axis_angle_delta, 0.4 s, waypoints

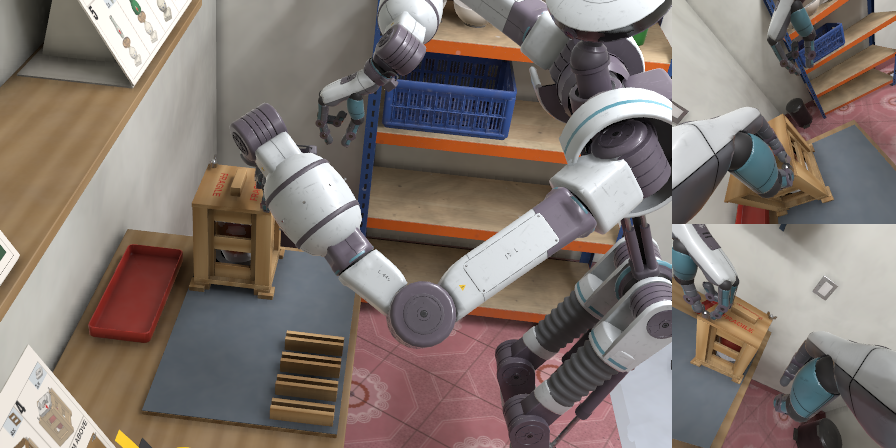R 594 -126 302, 0 0 -100, 99 -17 0, 6, tips 22 39 153, 24 77 155, 9 54 93. L 730 90 261, 1 0 -100, -9 100 0, 3, tips 22 -42 152, 24 -76 154, 9 -54 91. Base. Camera 603 1638 1259, -1 -83 -56, -100 -4 7

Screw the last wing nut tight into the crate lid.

right position: 0.0 0.0 0.0; gripper: 0.6; thumb: 0.0 0.0 0.0; middle: 0.0 0.0 -0.1
left position: -0.1 -0.1 0.0; rotation: 0.01 0.00 -1.00 26.2; gripper: 0.0; thumb: 0.0 -0.5 -0.2; index: 0.1 0.5 -0.2; middle: 0.0 0.1 -0.3
base: 0.0 0.0 0.0
